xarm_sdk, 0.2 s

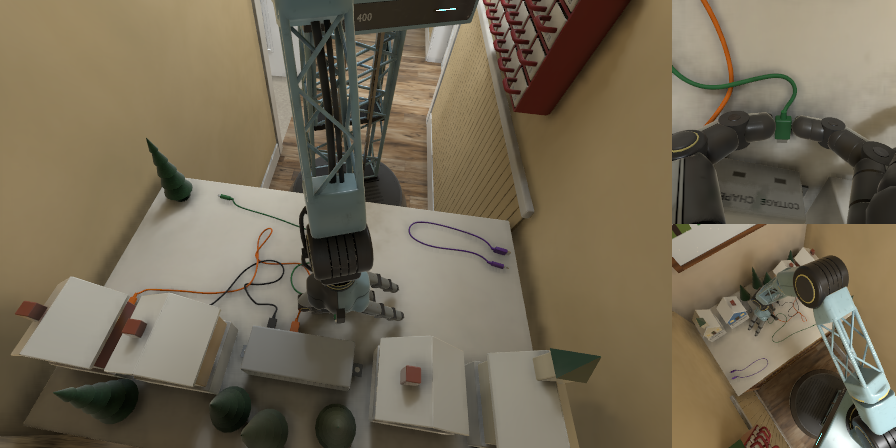R 719 -250 13, -1 3 -100, 17 99 2, 15, tips 0 -20 158, 30 125 156, 0 18 160, -30 125 157. Base. Camera 923 -321 676, -52 15 -84, 24 97 2
arm.set_servo_cartesian([718.6, -249.6, 12.6, 178.7, -0.7, 170.2])
arm.set_gripper_position(82)
arm.move_thumb(0.0, -20.2, 157.9)
arm.move_index(30.3, 125.1, 156.4)
arm.move_middle(0.0, 17.9, 160.0)
arm.move_ring(-30.3, 124.7, 157.0)
base.move(0.0, 0.0, 0.0)

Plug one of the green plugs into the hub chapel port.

arm.set_servo_cartesian([718.7, -249.8, 12.6, 178.7, -0.7, 170.2])
arm.set_gripper_position(56)
arm.move_thumb(0.0, -16.2, 157.8)
arm.move_index(30.3, 125.2, 156.3)
arm.move_middle(0.0, 14.9, 160.0)
arm.move_ring(-30.3, 124.8, 157.0)
